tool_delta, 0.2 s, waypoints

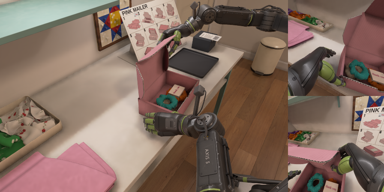R 89 416 785, -35 70 -63, -84 7 54, 24, tips 15 27 125, 21 66 126, 4 66 126, -13 67 121, -27 62 109. L 71 539 532, -1 65 76, 100 0 1, 96, tips 15 12 123, 21 -104 125, 4 -106 125, -13 -107 122, -28 -104 102. Base. Camera 596, 0 64 77, 100 0 0

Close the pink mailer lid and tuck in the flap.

R503500503492501507496t501502500i500499500m500499499l500500500 L498474497496498505499t499500501i500498500m500500500r500501500l500500500 B500500500
